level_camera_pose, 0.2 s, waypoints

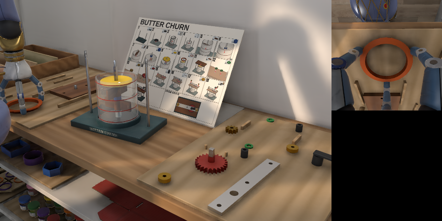R -480 450 1130, 0 100 0, -35 0 94, 116, tips 0 -66 147, 56 32 147, -58 33 147. Base. Camera 475, -1 39 92, 100 1 0
R380613532500600500465500594116t500500500i500500500m500500500 B500500500

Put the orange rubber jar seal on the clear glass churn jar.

R380611532500600500464500593102t500507501i491495501m509495501
